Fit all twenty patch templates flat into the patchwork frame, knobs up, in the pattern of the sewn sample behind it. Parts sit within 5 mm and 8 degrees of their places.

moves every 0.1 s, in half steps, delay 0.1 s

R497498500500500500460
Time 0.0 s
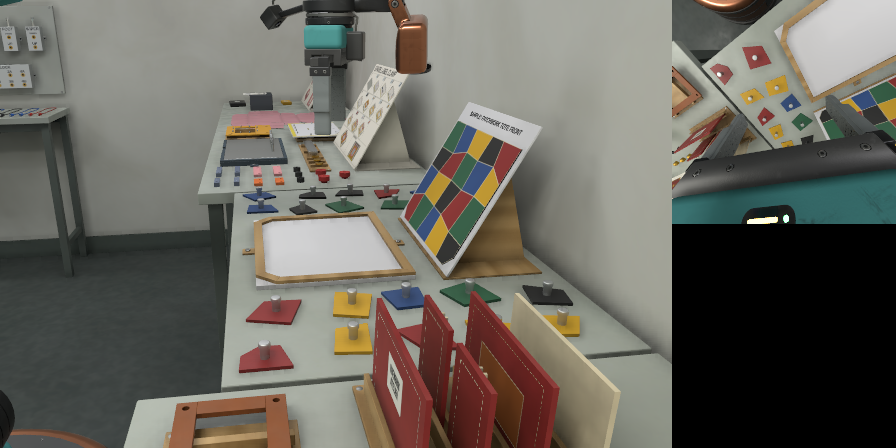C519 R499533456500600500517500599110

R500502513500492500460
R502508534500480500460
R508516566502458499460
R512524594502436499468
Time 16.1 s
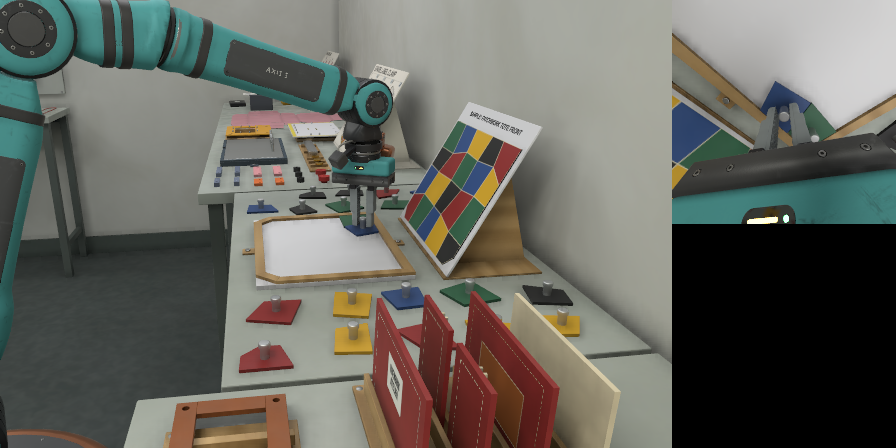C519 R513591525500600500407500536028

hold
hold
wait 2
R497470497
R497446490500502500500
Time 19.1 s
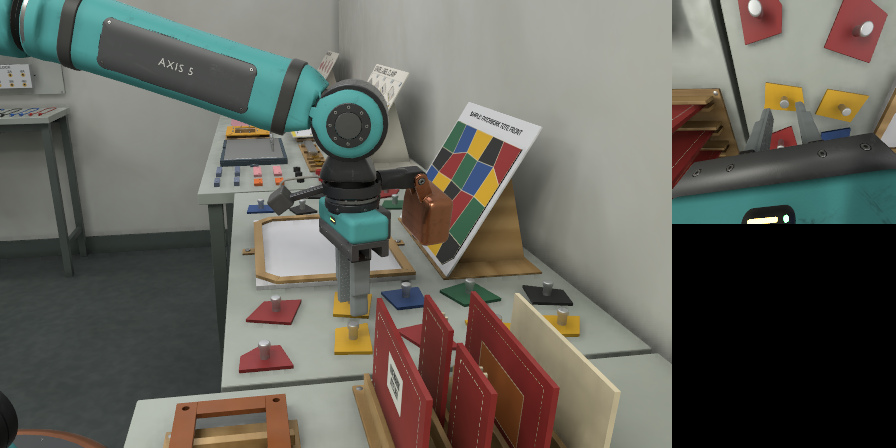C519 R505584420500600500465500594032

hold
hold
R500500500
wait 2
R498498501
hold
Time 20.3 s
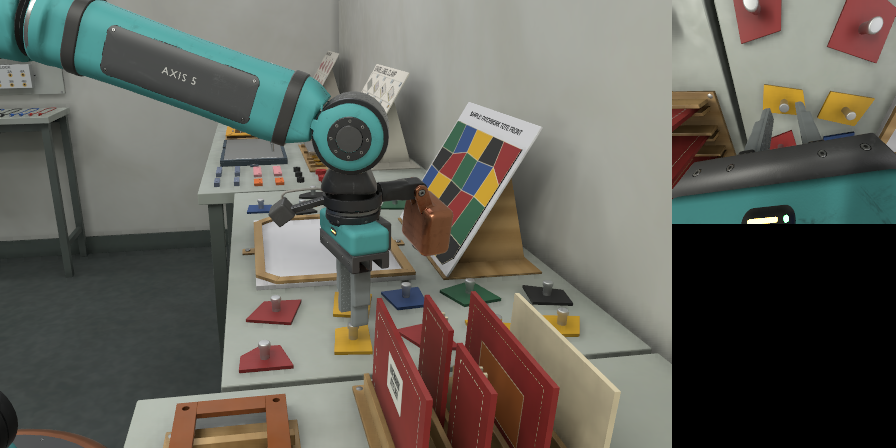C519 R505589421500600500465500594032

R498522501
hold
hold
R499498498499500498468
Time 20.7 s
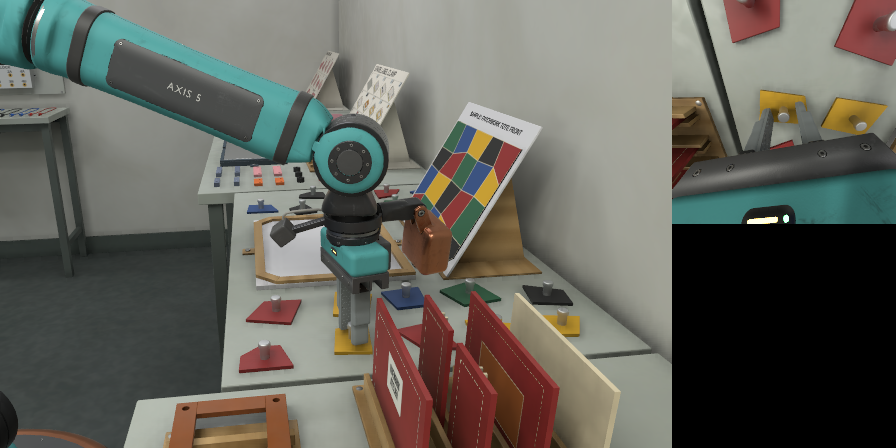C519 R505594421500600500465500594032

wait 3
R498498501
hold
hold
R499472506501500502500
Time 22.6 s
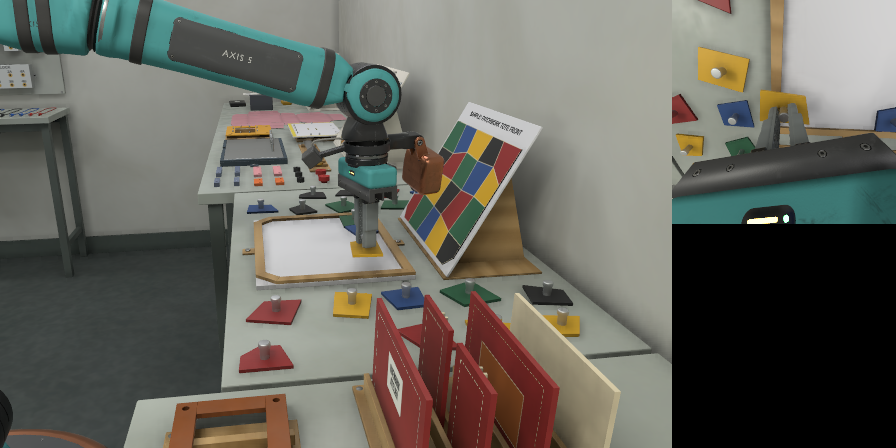C519 R512582475500600499459501591013

R517500659503494500500
R517508647
R513516624502496499500
R509530580
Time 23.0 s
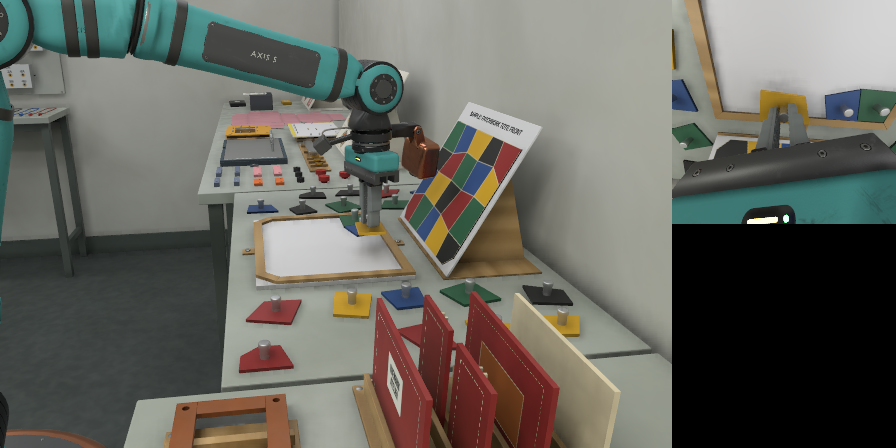C519 R515583501500600499456500590013

R504536540
R500534513
R498524501
hold
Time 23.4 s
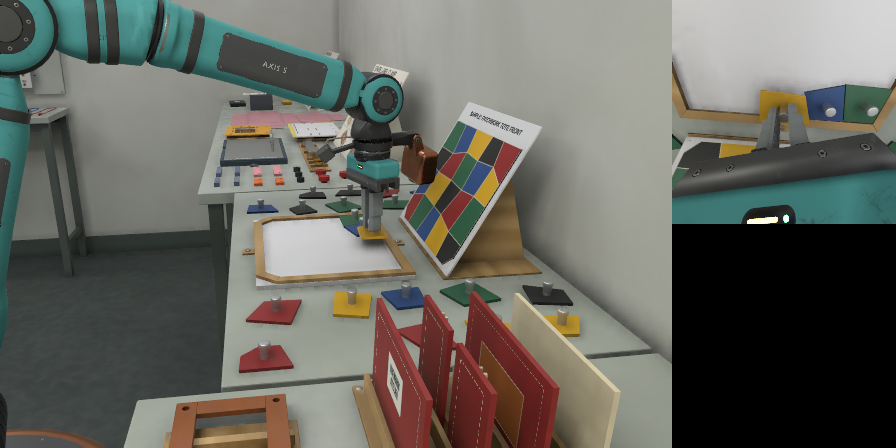C519 R516588509500600500455500590013

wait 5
R497496497
hold
hold
R499504498
R499510498
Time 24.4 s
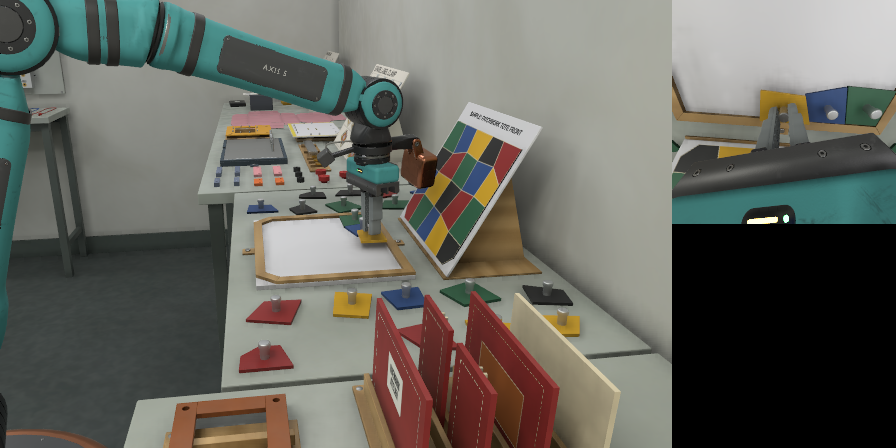C519 R516590509500600500456500590013

R500512500
R501506502
R501502502
R500500500502500499519
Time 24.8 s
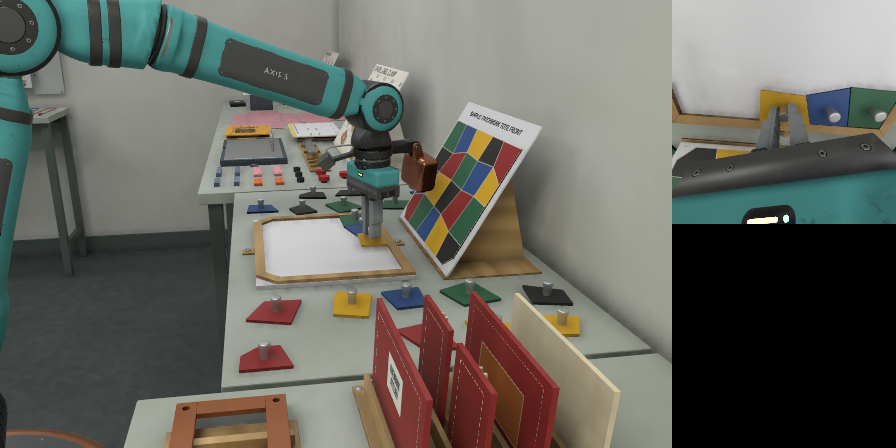C519 R516591509500600500456500590013

R500500500
hold
hold
hold
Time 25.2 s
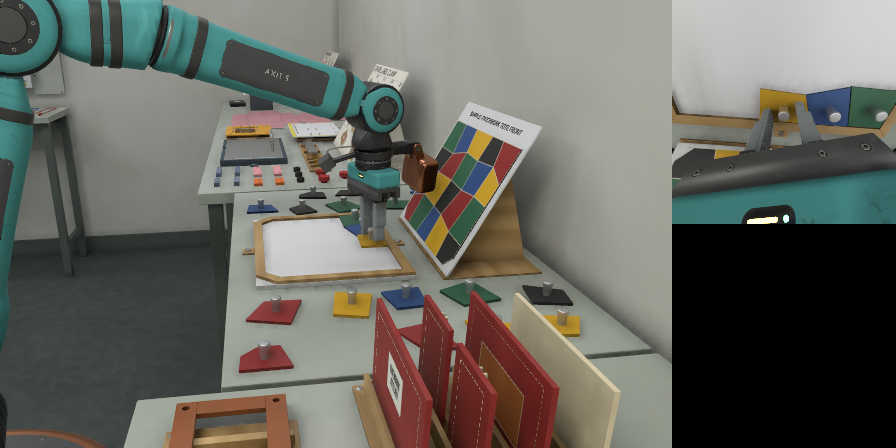C519 R517592509500600500456500590032

hold
R497470500
R492448506
R474442537500512500500
R450456575500524500500
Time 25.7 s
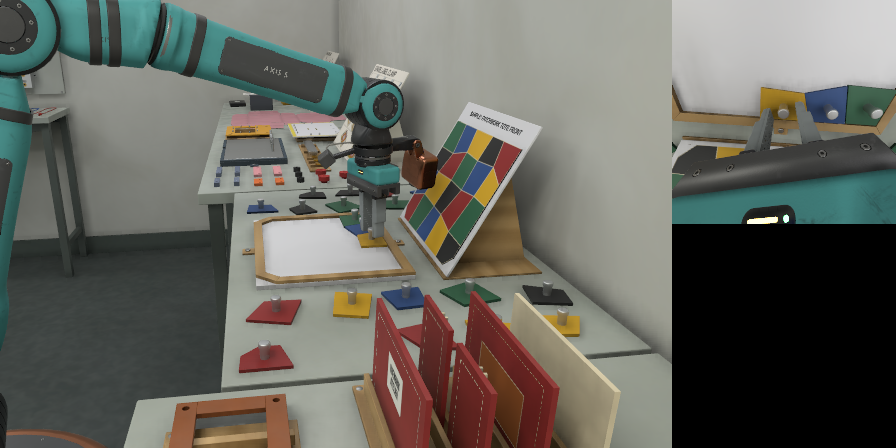C519 R516589509500600500456500590032

R431478605500534500500
R423490617500538500500
R421496619501540502500
R421498619501540502500
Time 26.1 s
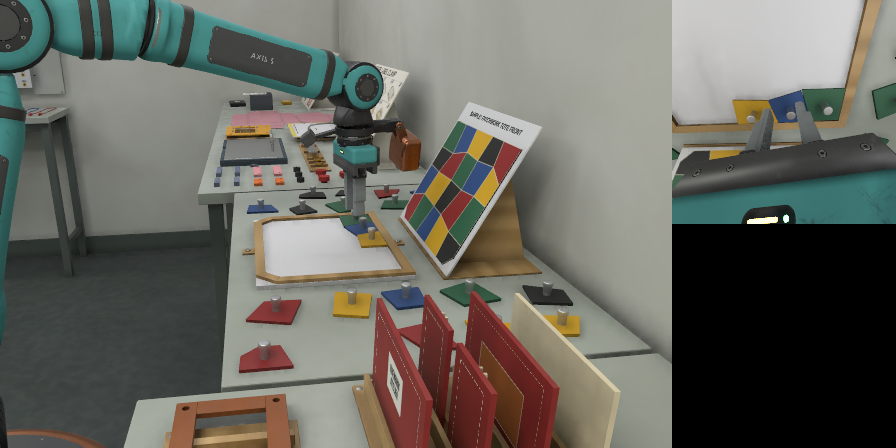C519 R507584524501600500470500596032

R423498620501540502500
R423498620500540500500
R423496620500540500500
R423498617501538502500
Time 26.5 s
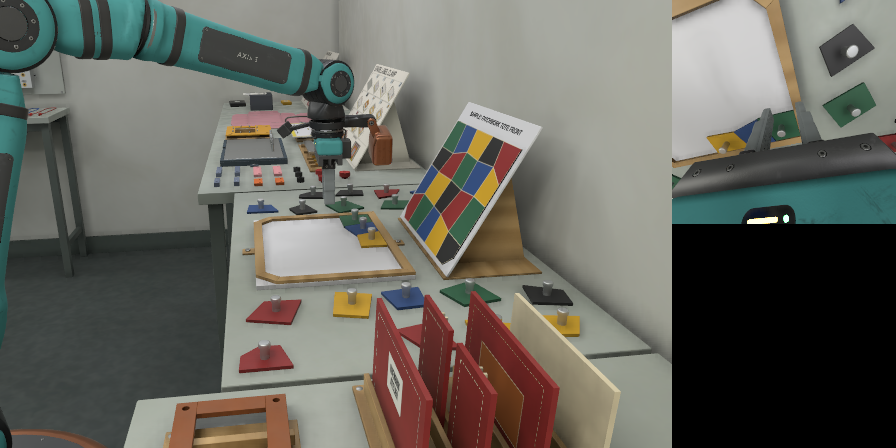C519 R495584544500600500493500600032

R433498601501534502500
R448500579501526502500
R467498548503516500500
hold
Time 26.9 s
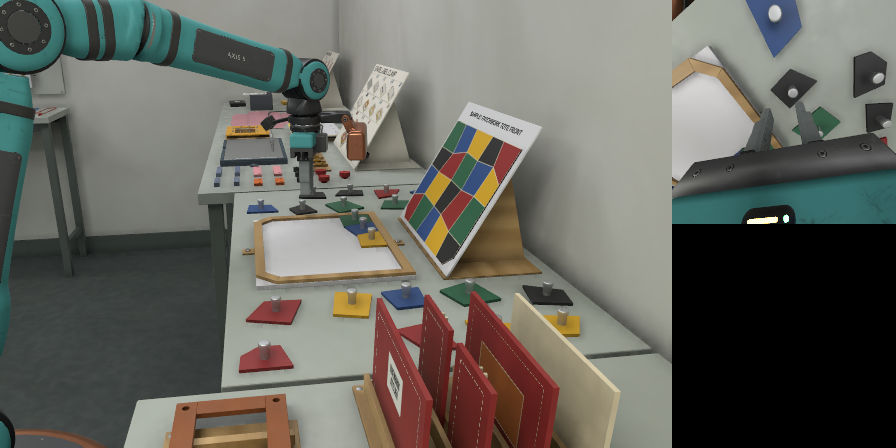C519 R484584561500600499514501599032

hold
R497496500500500500500
R499496498
hold
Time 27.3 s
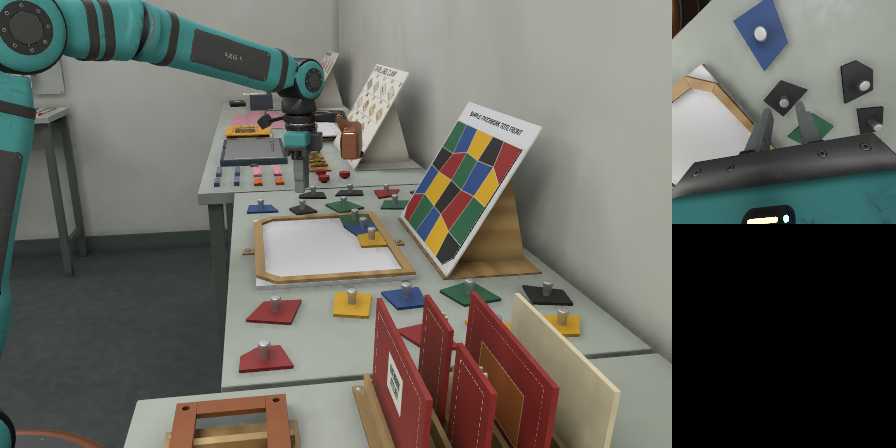C519 R482584564500600500517500599032

R499512498
R499542498
R497558500
R497554500
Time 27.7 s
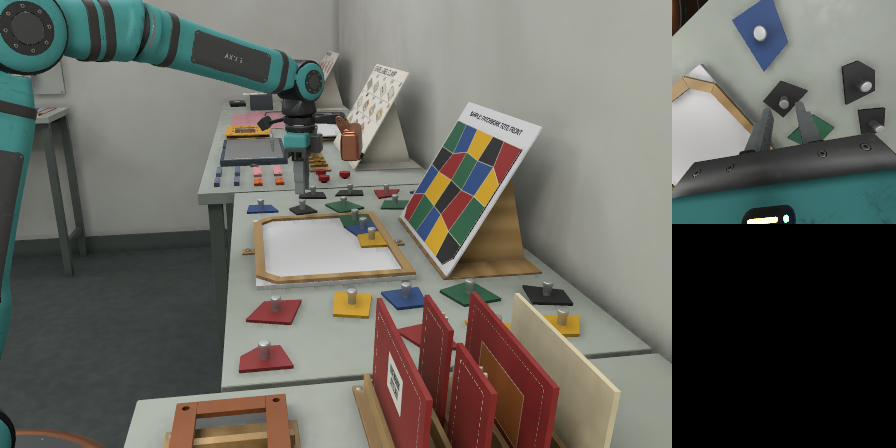C519 R482586564500600500517500599032

R497534500
hold
hold
R497498497
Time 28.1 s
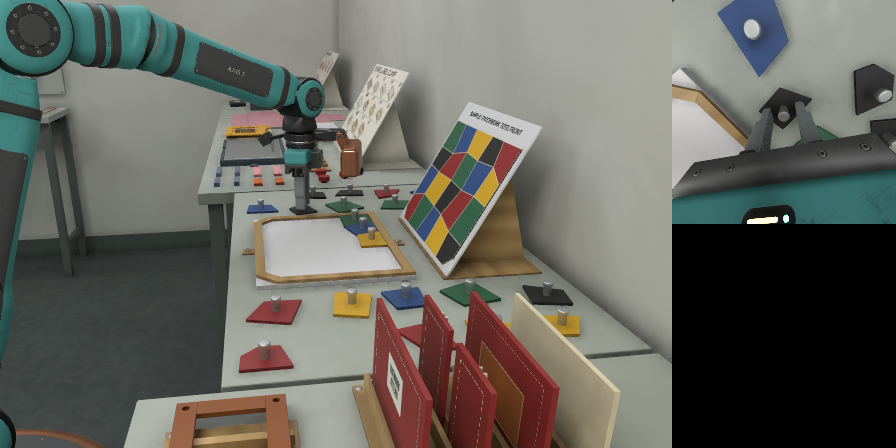C519 R482594565500600500517500599032

R497498497500500500468
hold
hold
hold
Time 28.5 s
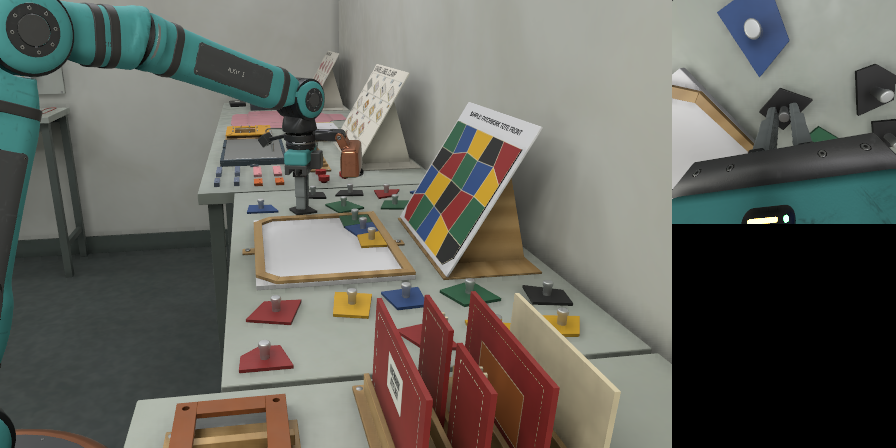C519 R482594564500600500517500599014

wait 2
R501470494
R504446486500494500500
R515430465502468499500
R527436442500438500500
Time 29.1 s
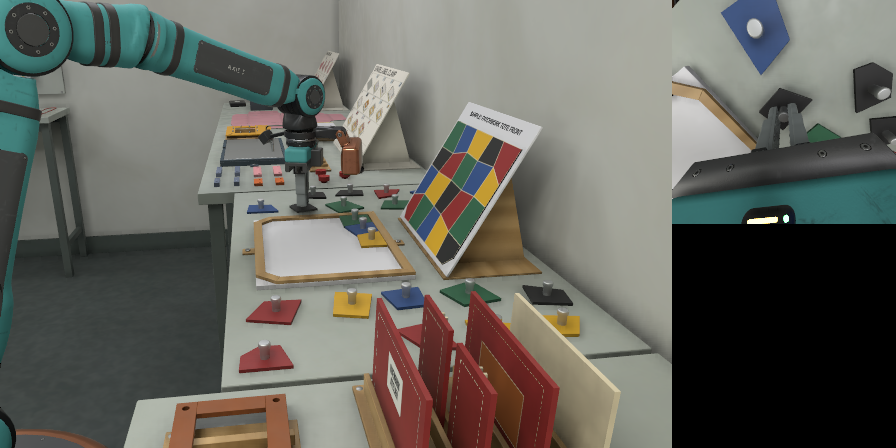C519 R482591564500600500516500599013

R538454420500410500500
R545472406500396500500
R545486401500388500500
R547494400500386500500
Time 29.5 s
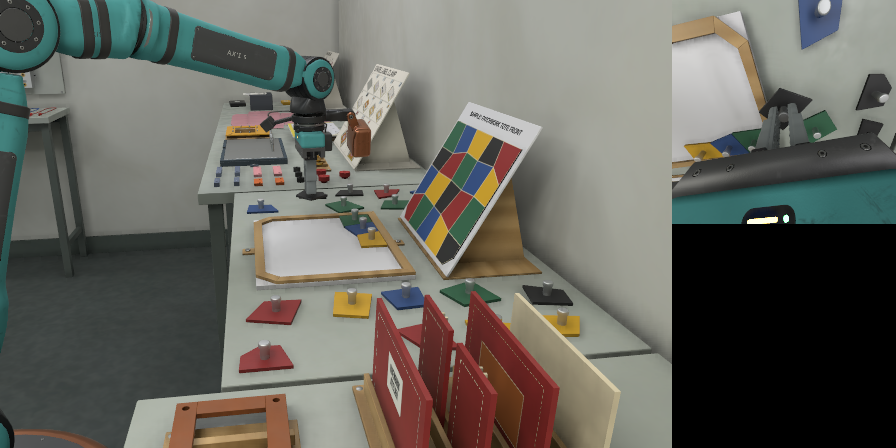C519 R488582553500600500473500596013

R547496400499386498500
R549496398500386497500
R549496398500386500500
R549496398500386500500
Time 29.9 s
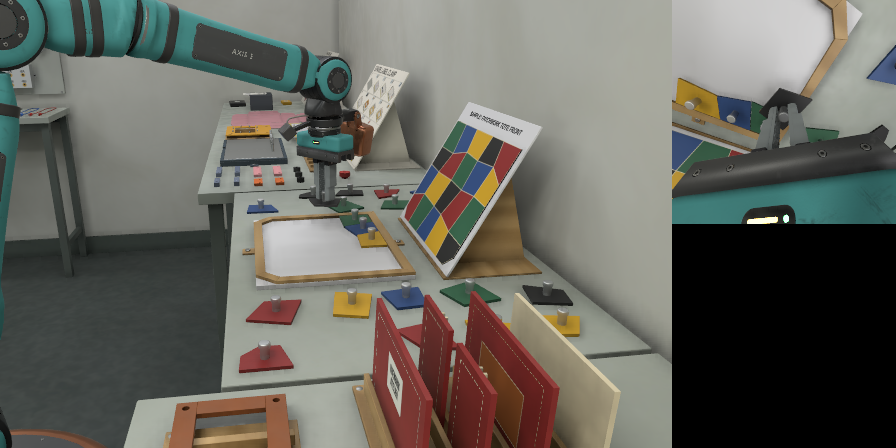C519 R496582536500600500420500560013

R547496400500384500500
R547496400499384498500
R547496400499384498500
R547498400499386498500
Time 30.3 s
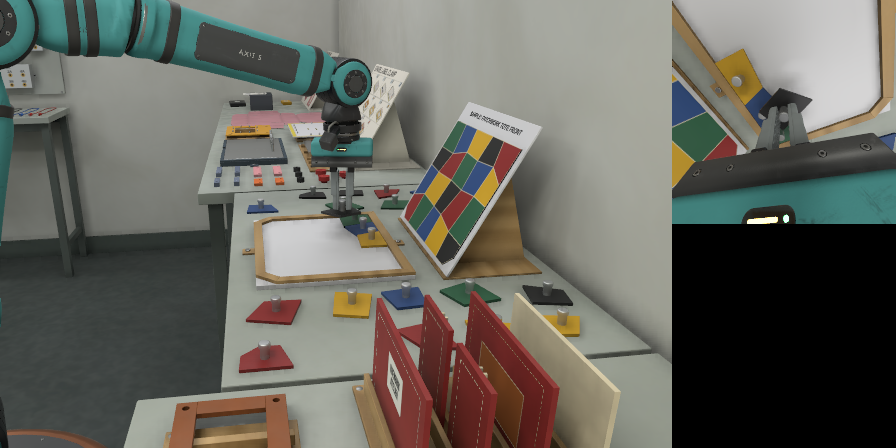C519 R504582520500600501400500498013

R547498400500386500500
R545500401498388501500
R542506409497396500500
R538516423497412500500
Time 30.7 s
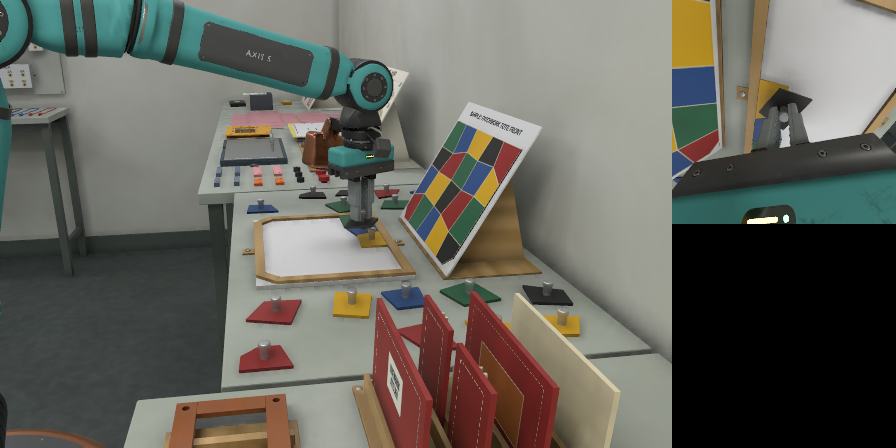C519 R512582504500600501422500437013

R524528450499442498500
R511534473
R501532492500490500500
R499522498
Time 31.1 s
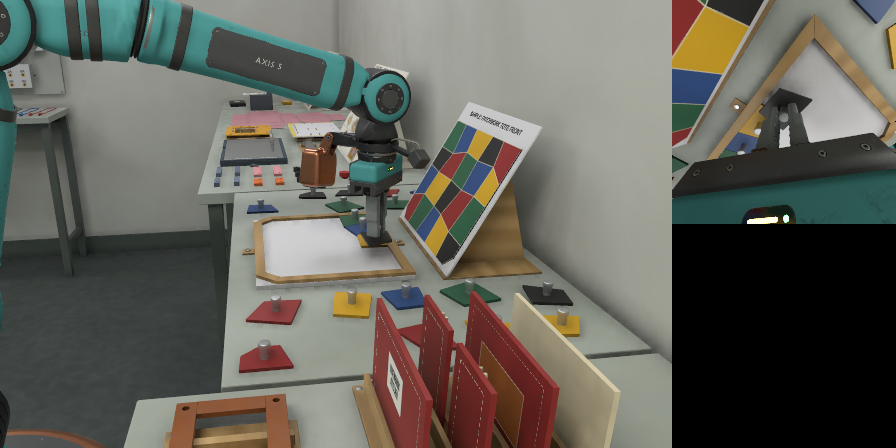C519 R517586494500600500452500412013

hold
R499504498
hold
hold
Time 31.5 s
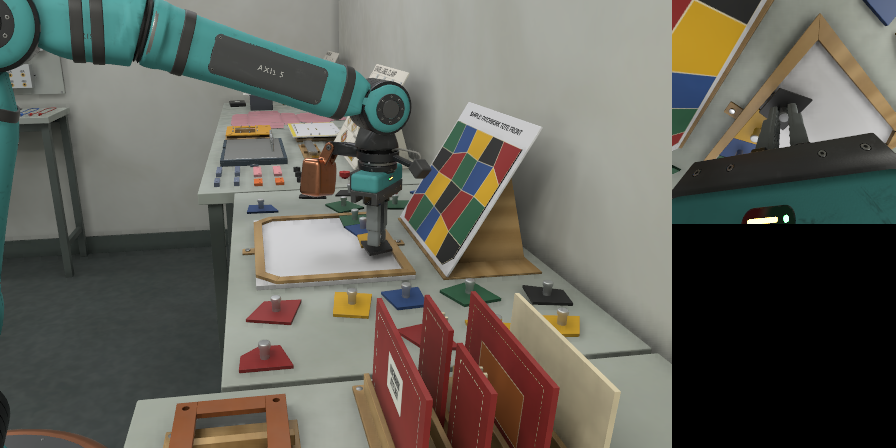C519 R517589493499600500453500412013

hold
hold
R497502500499498498500
R497508500
R498510501502498499500
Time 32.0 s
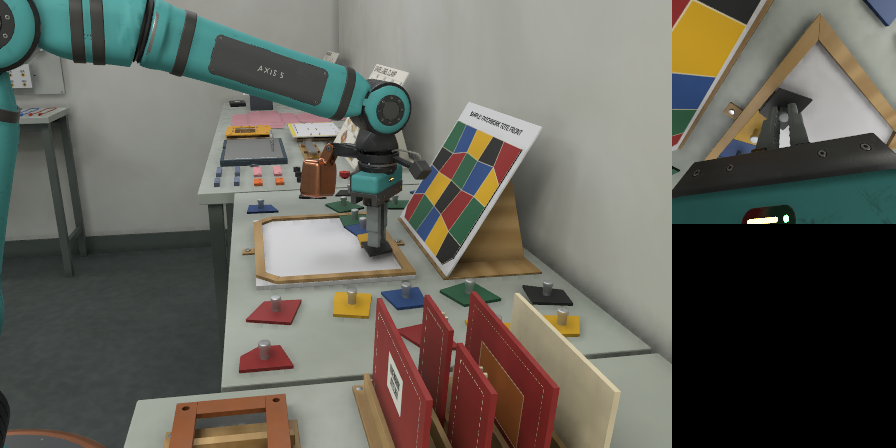C519 R517590493500600500454499411013

R501508504502498499500
hold
R498500501500500500519
hold
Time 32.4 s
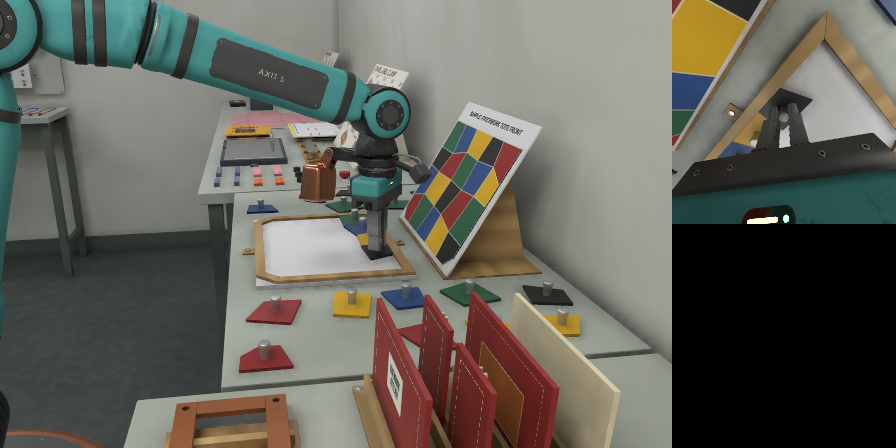C519 R518592494500600500455500411013

hold
hold
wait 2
R498470501
R499448508
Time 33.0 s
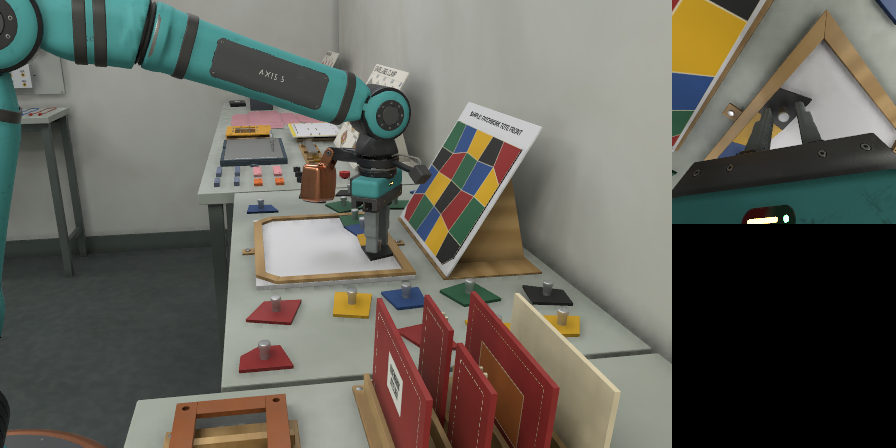C519 R518592494500600500454500411032

R504442546
R511458589500502500500
R516480627
R517492641500504500500
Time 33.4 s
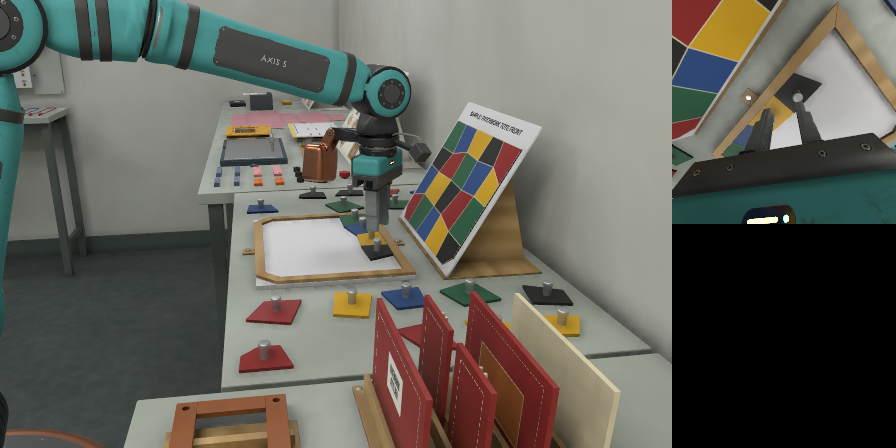C519 R518584500500600500454500411032

R515496645
R515496645502504499500
R515498645
R515498645502504499500
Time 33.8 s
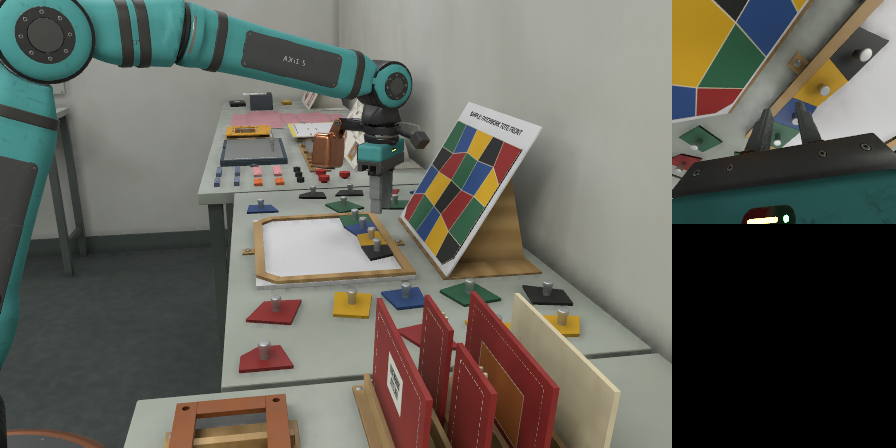C519 R522584527500600499452499412032

R515498645
R515498645502504499500
R517498644
R518498645502504499500
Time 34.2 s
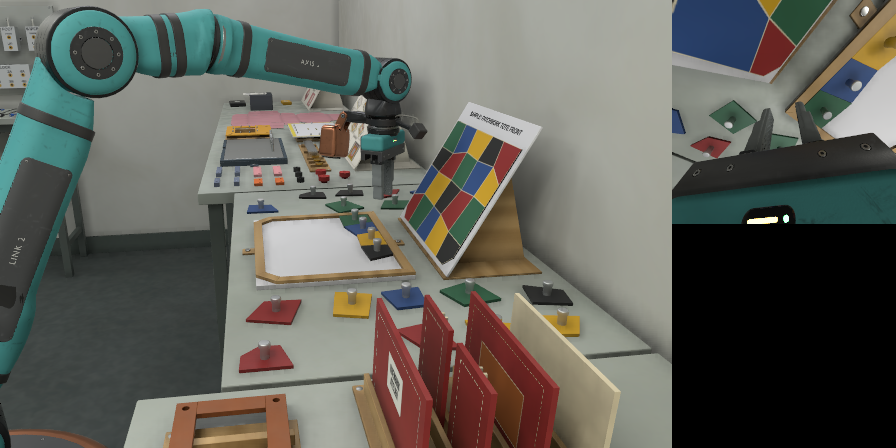C519 R525584551500600499450499413032

R518498645
R515498645
R514498644501502502500
R514498641503504500500
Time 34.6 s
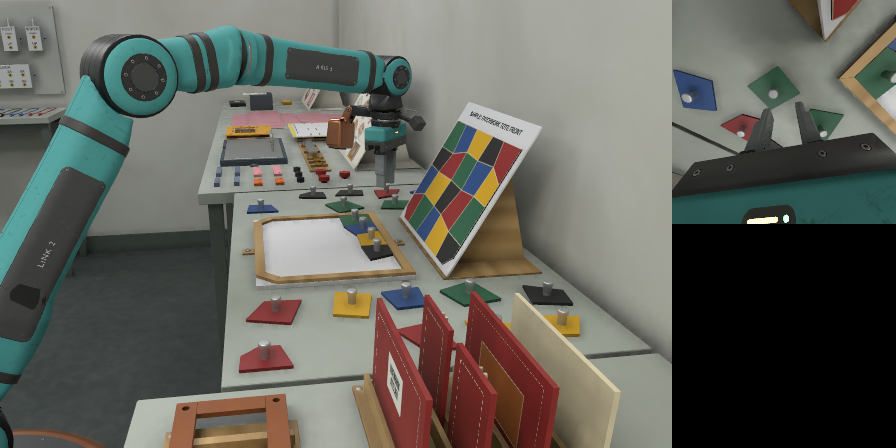C519 R528584575500600499449500414032

R512498619
R511498592502502499500
R506496555
hold
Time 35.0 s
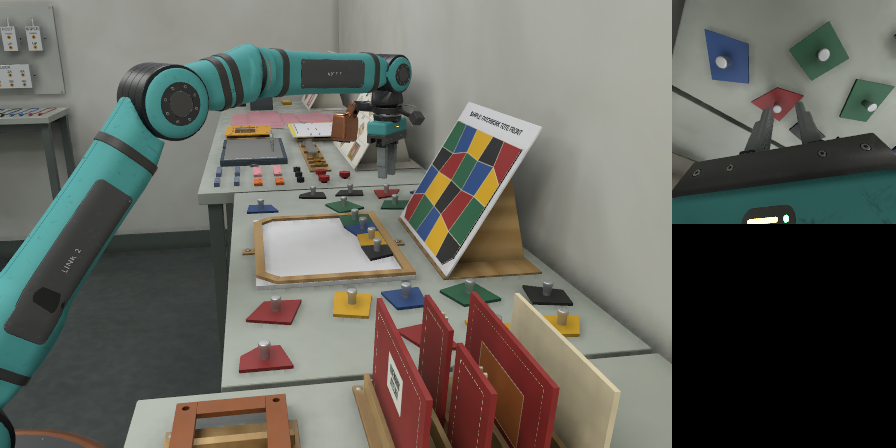C519 R530584595500600500447500415032

hold
R497496500
hold
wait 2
R499526498500502500500
